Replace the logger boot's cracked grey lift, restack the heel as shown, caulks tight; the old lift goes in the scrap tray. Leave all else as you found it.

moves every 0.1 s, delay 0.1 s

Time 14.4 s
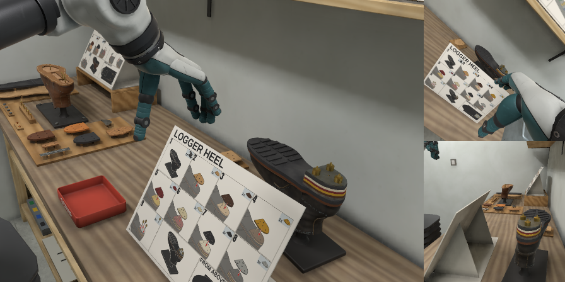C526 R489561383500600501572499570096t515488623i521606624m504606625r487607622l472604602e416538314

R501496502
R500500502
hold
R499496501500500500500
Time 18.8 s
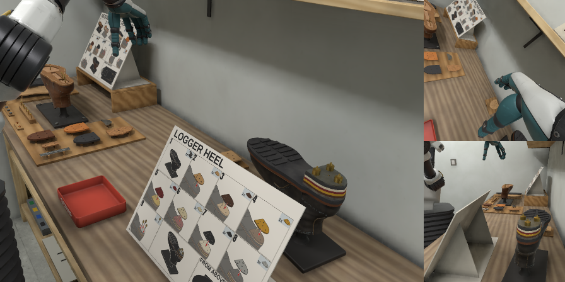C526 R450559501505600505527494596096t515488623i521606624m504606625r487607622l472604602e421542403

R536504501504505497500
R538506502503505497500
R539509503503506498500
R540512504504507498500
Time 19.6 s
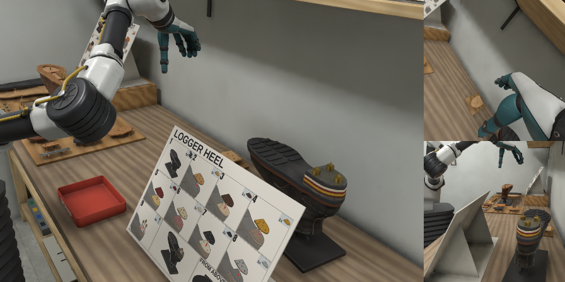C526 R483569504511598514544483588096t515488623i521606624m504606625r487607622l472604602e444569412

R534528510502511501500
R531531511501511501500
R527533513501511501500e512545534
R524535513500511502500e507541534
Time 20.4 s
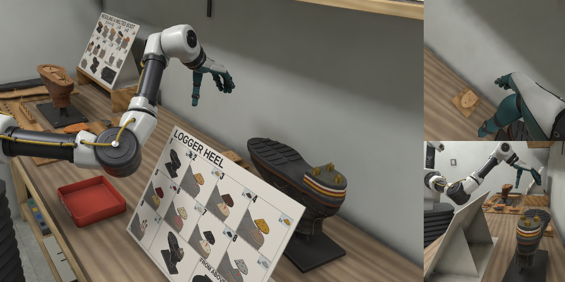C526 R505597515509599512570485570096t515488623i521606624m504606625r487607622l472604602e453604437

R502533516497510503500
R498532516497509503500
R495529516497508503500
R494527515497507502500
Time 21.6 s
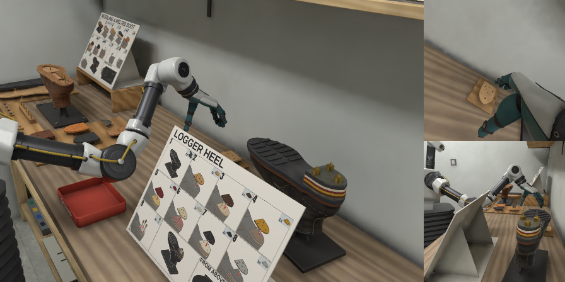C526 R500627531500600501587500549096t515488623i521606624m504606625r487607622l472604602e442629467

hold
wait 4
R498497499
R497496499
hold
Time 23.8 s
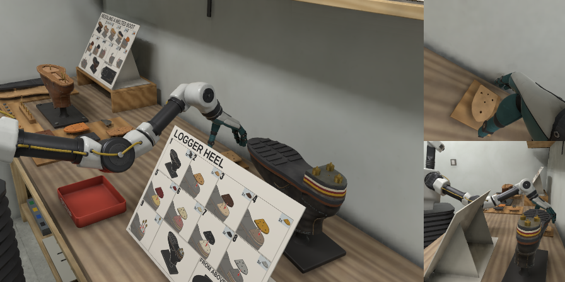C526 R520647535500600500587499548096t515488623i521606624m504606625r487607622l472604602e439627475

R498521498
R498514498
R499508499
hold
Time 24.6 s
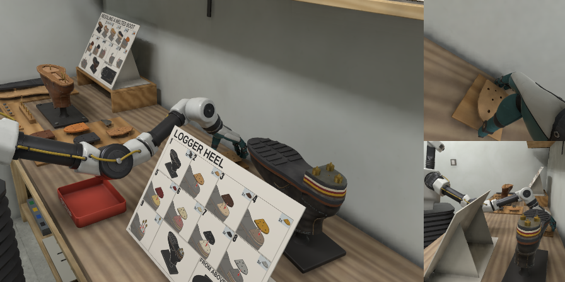C526 R521658535501600501588499548096t515488623i521606624m504606625r487607622l472604602e438631473

Rt501499499i501502499m500495500
hold
Rt501500500m500495501
Rt501504501i500502499m500495500
Rt501505501i500502499m500495500
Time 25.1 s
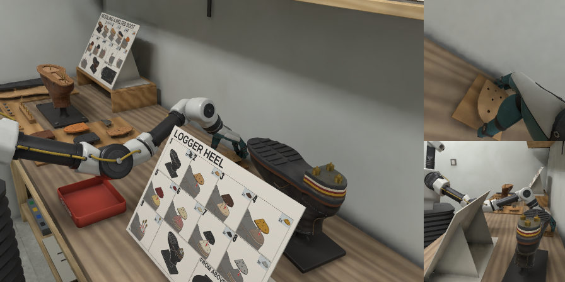C526 R521658535501600501588499548096t516487623i522604625m504601626r487607622l472604602e438631473

Rm500495500
Rt500505501i500502499m500495500
Rt500508501i500502499
Rt499510501m500496500
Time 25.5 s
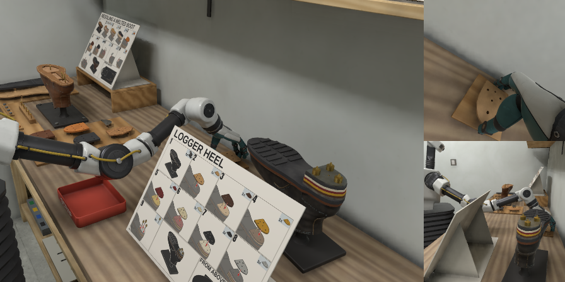C526 R521657535501600501588499548091t517492624i521601626m504596626r487607622l472604602e439631473

Rt499509501i500502499
Rm500494500
Rt499506501
Rm500494500
R498496499
R499494499
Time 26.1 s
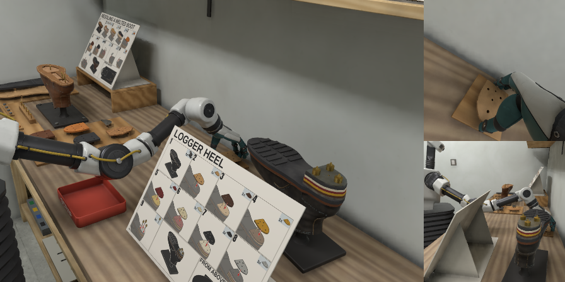C526 R521657535501600501588499548089t517495624i521600626m504598625r487607622l472604602e438631473

R499492499500497500500
R498493499500491500500
R497494498500485500500
R498497498500480500500
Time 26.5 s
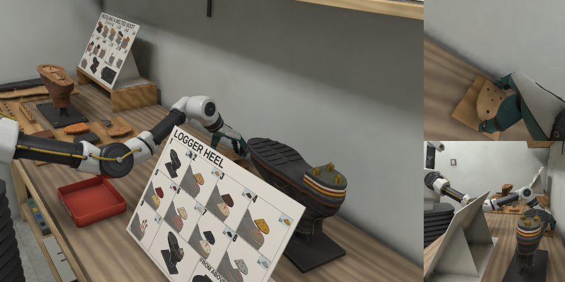C526 R521656535501600501585499553089t517495624i521600626m504597625r487607622l472604602e439630473

R499498498500478500500
R499498499500478500500
R498498498500478500500
R498498498501477500500
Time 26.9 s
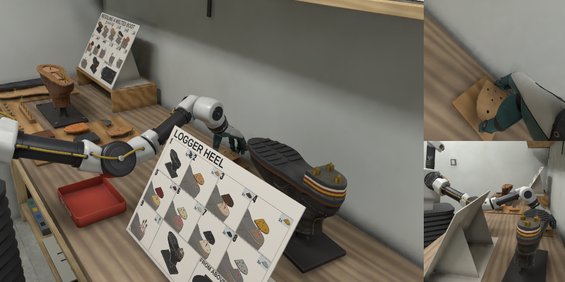C526 R521656535501600500566499575089t517495624i521600626m504597625r487607622l472604602e442627470

R498499498501478500500
R499498498500479500500
R499498498500483500500
R497498499500488500500
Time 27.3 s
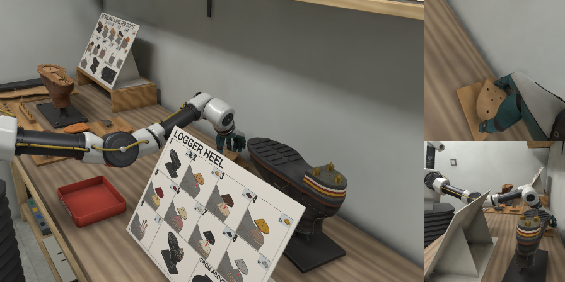C526 R521656534500600501540499592089t517495624i521600626m504597625r487607622l472604602e443619473

R496498499500493499500
hold
hold
R496498497
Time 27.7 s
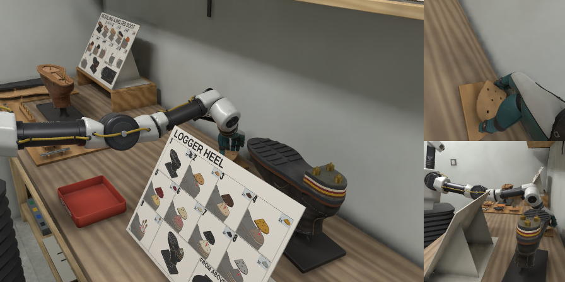C526 R521656535500600501528499596089t517495624i521600626m504597625r487607622l472604602e443610478

hold
hold
R496499498
R496500497
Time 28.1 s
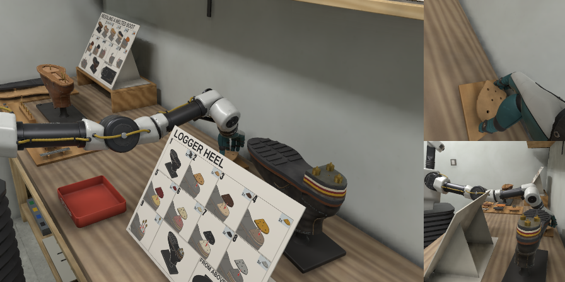C526 R521656534501600501528499596089t517495624i521600626m504597625r487607622l472604602e443611478

R496501497
R496501497
hold
hold
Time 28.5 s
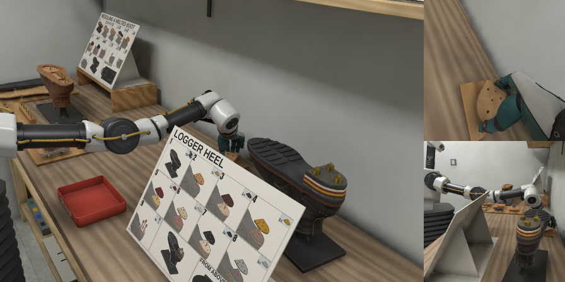C526 R521657534500600501528499596089t517495624i521600626m504597625r487607622l472604602e443612477

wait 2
Rt500503500i500499500m500497500
Rt500499500i500501500m500499500
Rt500498500i500502499m500502500
Rt500496500m500505500
R496494498t500493499i500503499m500509500
R496490498t499494499i500506498
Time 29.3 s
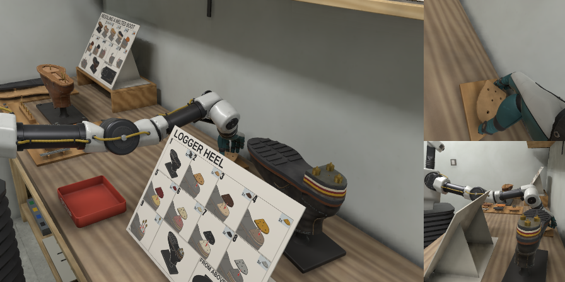C526 R521658534500600501528499596093t517492624i521599626m504600625r487607622l472604602e443613477

R496483498t499498500i500507498
R496477498500501500500t499501500
R494478497500506500500
R492483496500511500500
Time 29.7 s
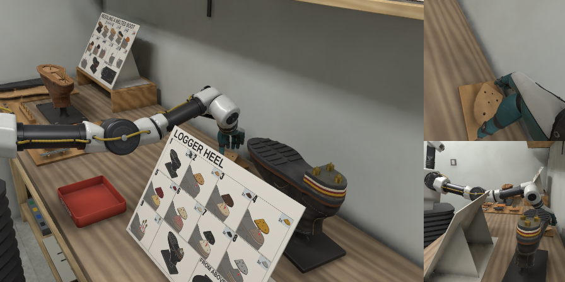C526 R521652534500600501529499596096t516487623i521604625m503607625r487607622l472604602e444612476

R489488494500514500500
R488488494500521500500
R485488493500527501500
R483488493500531501500
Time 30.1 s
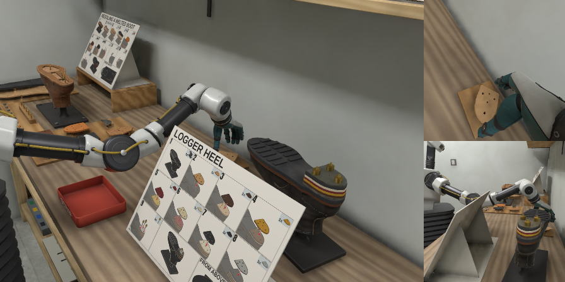C526 R518647532501600500548499588096t515488623i521606624m503607625r487607622l472604602e445623467

R483489492500531500500
R484490493500530500500
R485490494500528501500
R489491495500521501500
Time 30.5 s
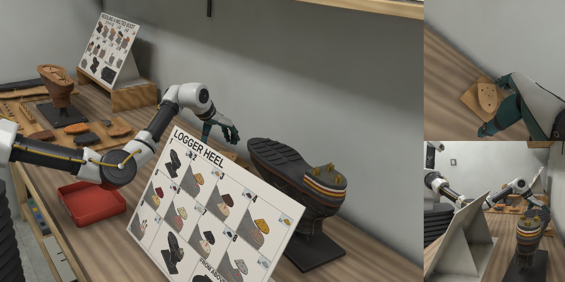C526 R512643530501600500580499560096t515488623i521606624m504607625r487607622l472604602e443630461

R493494496500514501500
hold
R498498498
R498498499499500500500
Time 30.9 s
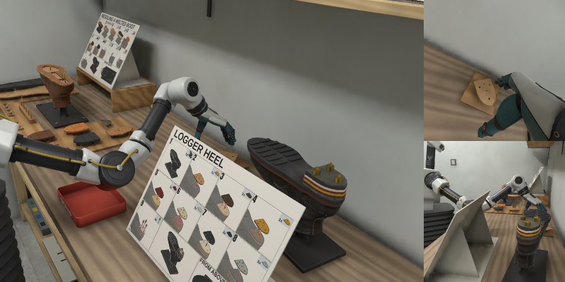C526 R509641528500600500591500541096t515488623i521606624m504607625r487607622l472604602e442632463

hold
hold
hold
hold
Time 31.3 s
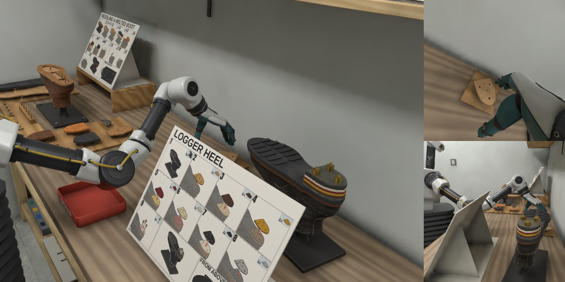C526 R509641528500600499591500541096t515488623i521606624m504607625r487607622l472604602e442632464

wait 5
Ri501500500m501500500r500495501
Rr500472499l501485506
Ri502500500m502500500r501440477l505454502
Rm502500500r502441452l507437478
Rr505466448l506453454
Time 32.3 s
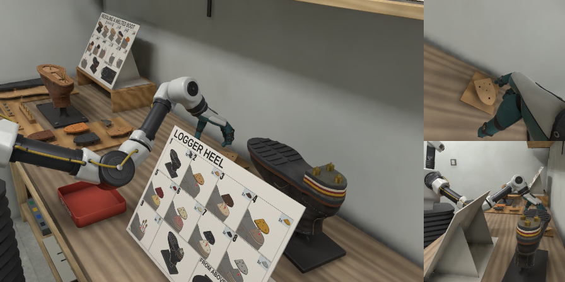C526 R509641528500600499591500541096t515488623i523605624m505607625r486559611l473571608e442632464

Rl504481457
Rr500500489l500500479
Rr500501497l501500496
Rl501500498
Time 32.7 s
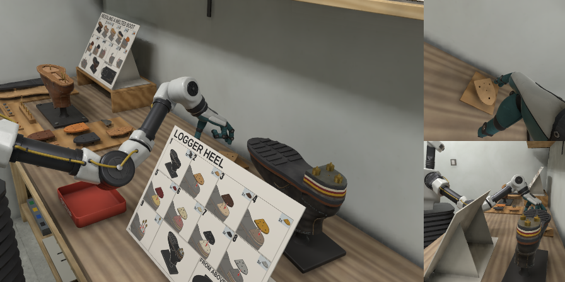C526 R509641528500600499591500541096t516488623i523605624m506607625r490540567l479538562e442632464

R499497499r500500499
R499494498e500496500
R499488498501500500500e499490500
R499481498e497482501
R498475499e495477504
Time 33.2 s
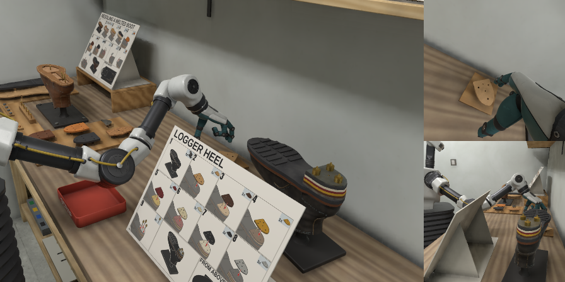C526 R509638528500600500591500541096t516488623i523605624m506607625r490540566l479539560e442631464

R498471499e495474506
R498471499e495474506
R499475500e495475505
R499477500e495476503
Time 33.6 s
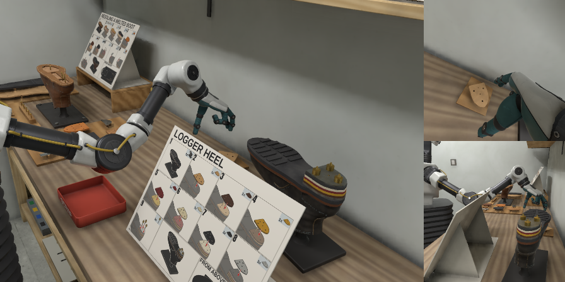C526 R509627528500600500591500541096t516488623i523605624m506607625r490540566l479539560e440621465

R499478500e496476502
R498477499e496476502
R498476499e496476502
R498477499e496476502
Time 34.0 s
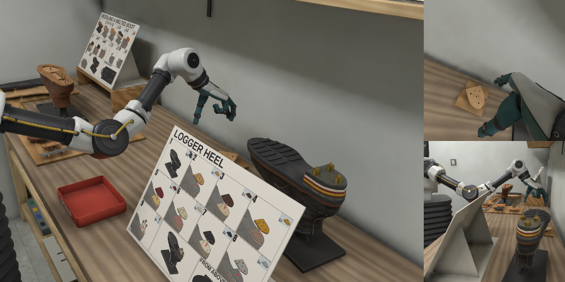C526 R509620528500600500591500541096t516488623i523605624m506607625r490540566l479539560e438611467

R499477499e497476502
R499479499e497477502
R499479500e497477501
R498478500e497476501
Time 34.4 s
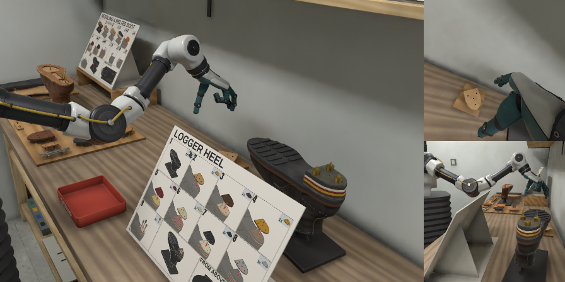C526 R509610528500600500591500541096t516488623i523605624m506607625r490540566l479539560e437601468

R498477499e497475501
R498477499e497475501
R498478499e498475501
R499478499e498475501
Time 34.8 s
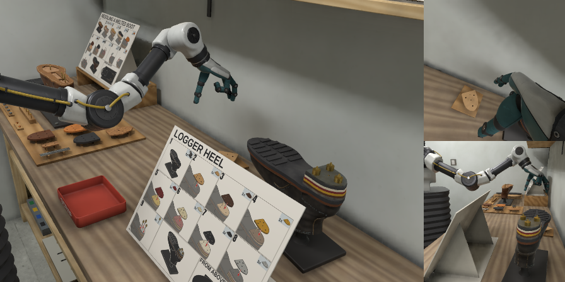C526 R509602528500600500591500541096t516488623i523605624m506607625r490540566l479539560e435592468

R499479499e498476501
R498482499e498478500
R498487499e498483499
hold
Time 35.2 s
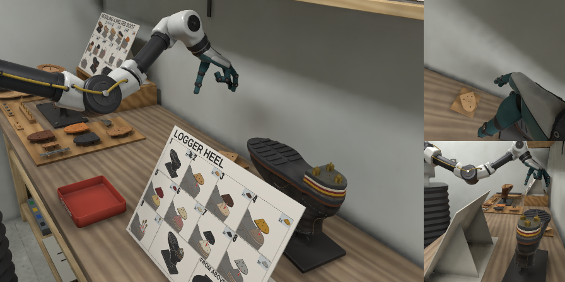C526 R509594528500600500591500541096t516488623i523605624m506607625r490540566l479539560e435582468

hold
hold
hold
hold
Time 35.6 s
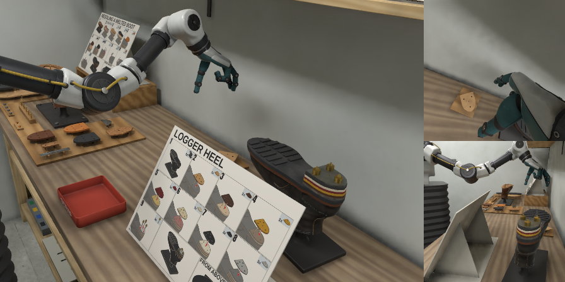C526 R509594528500600500591500541096t516488623i523605624m506607625r490540566l479539560e434581468

R498496499
hold
hold
B499499500
B496497501
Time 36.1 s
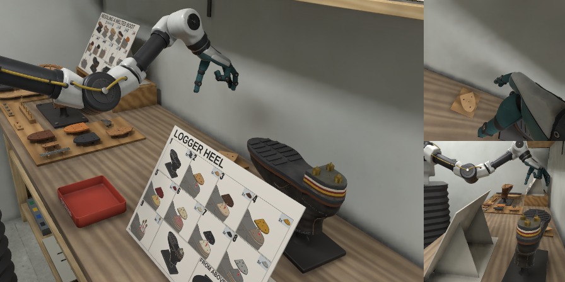C526 R509594528500600500591500541096t516488623i523605624m506607625r490540566l479539560e434581468

B494494502
B491491502
B489489502
B487487503
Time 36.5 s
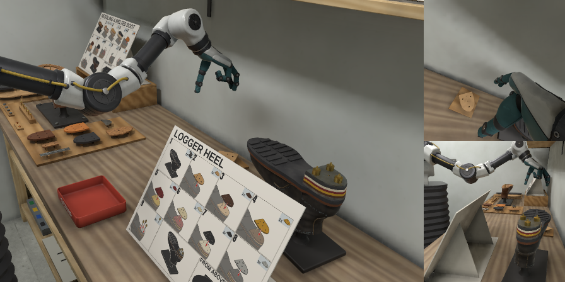C526 R510594526500600500591500541096t516488623i523605624m506607625r490540566l479539560e436581465

B485485504
B482482505
B480480505
B478479505
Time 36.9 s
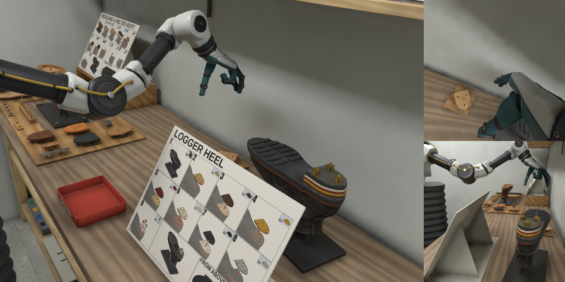C526 R514594521500600500591500542096t516488623i523605624m506607625r490540566l479539560e440581459

B476477505
B474475506
B473473507
B472472507
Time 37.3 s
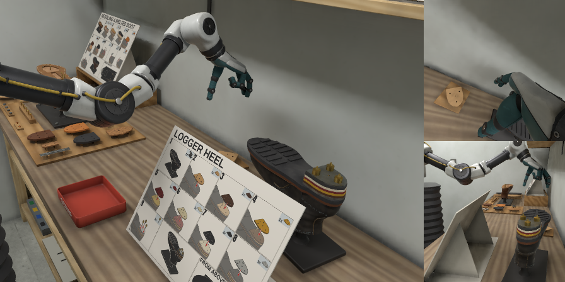C526 R519594512500600500590500544096t516488623i523605624m506607625r490540566l479539560e447581449

B470471507
B468469507
B468468507
B467467508
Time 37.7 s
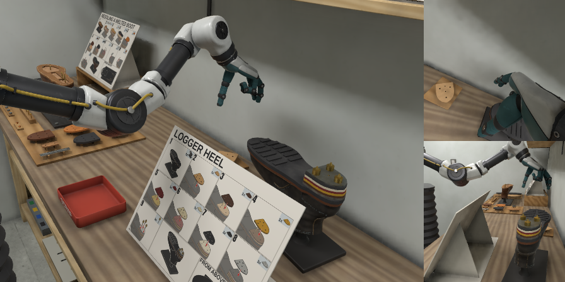C526 R527594501500600500589500546096t516488623i523605624m506607625r490540566l479539560e456581436

B466467508
B465466508
B465465508
B465465509
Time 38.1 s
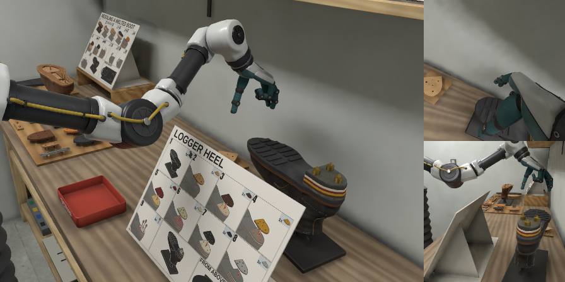C526 R536594488500600500588500548096t516488623i523605624m506607625r490540566l479539560e466581422

B465465509
B465465508
B465466508
B465466508
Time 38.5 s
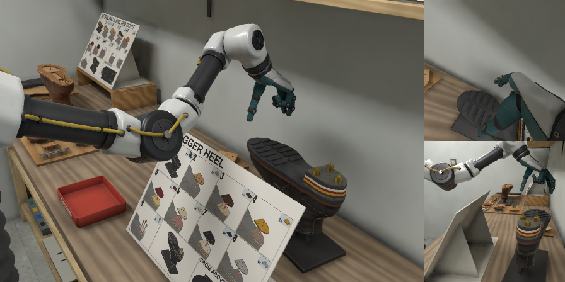C526 R545594476500600500587500550096t516488623i523605624m506607625r490540566l479539560e477581408

B466467508
B467467508
B468469508
B470470507
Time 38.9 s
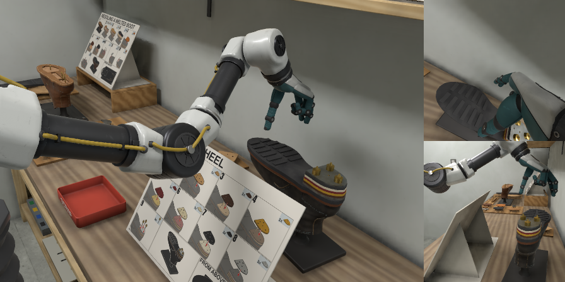C526 R554594464500600500586500552096t516488623i523605624m506607625r490540566l479539560e488581394

B471471507
B472472507
B473474506
B475476506
